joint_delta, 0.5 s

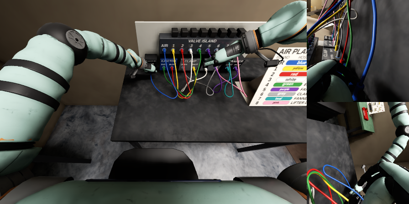R joints 129 89 -125 113 -42 47 69, 464 -228 245, 44 10 -89, -22 98 0, 14, tips 14 21 90, 14 58 91, 6 37 62. L joints 108 21 -140 61 44 22 29, 647 16 47, 51 -1 -86, 1 100 0, 3, tips 15 -27 90, 15 -48 92, 6 -38 52. Torso joints 260. Base. Head 0 52. Camera 123 -2 522, 53 0 -85, 0 -100 0

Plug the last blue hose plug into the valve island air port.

R500500500500500500500499t500500500i500500500m500500500 L500500500500500500500497t501493497i501507496m500500501 B500500500
